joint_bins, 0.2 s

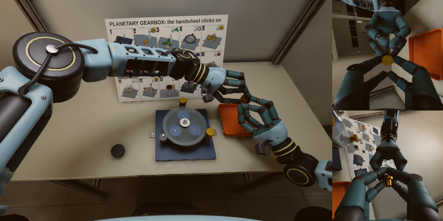R joints 58 91 -115 125 68 60 -1, 408 -250 147, 80 54 25, -8 -32 94, 0, tips 19 -8 128, 19 4 126, -19 15 130, -19 -13 130. L joints 95 -5 -121 63 19 40 74, 448 -246 153, -24 -91 -34, 9 33 -94, 21, tips 19 19 131, 19 -18 131, -19 -8 128, -19 7 128. Torso joints 700. Base. Head -1 56. Camera 125 -4 539, 56 -1 -83, -2 -100 0

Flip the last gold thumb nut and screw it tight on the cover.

128 128 128 128 128 128 128 14 128 121 130 128 137 132 128 137 132 128 119 132 128 128 128 128 128 128 128 11 128 126 127 128 132 126 128 131 126 128 125 126 128 128 128 128 128 128
